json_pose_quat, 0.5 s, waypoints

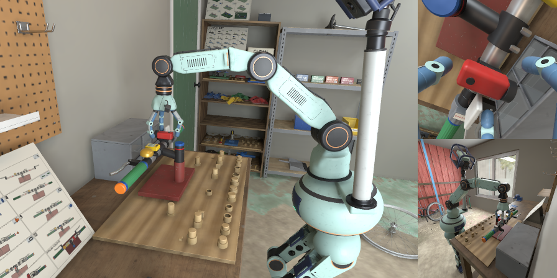R 609 93 1078, 0 1 -100, 100 -4 0, 91, tips 0 -53 146, 46 26 146, -47 27 146. Base. Camera 283 1038 1410, 14 -93 -34, -98 -17 5
{"arm": {"position": [0.609, 0.093, 1.078], "rotation": [0.003, -0.722, -0.692, -0.005], "gripper": 0.091, "thumb": [0.000, -0.053, 0.146], "index": [0.046, 0.026, 0.146], "middle": [-0.047, 0.027, 0.146]}, "base": [0.000, 0.000, 0.000]}

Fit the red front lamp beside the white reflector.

{"arm": {"position": [0.555, 0.093, 1.137], "gripper": 0.090, "middle": [-0.046, 0.027, 0.147]}}
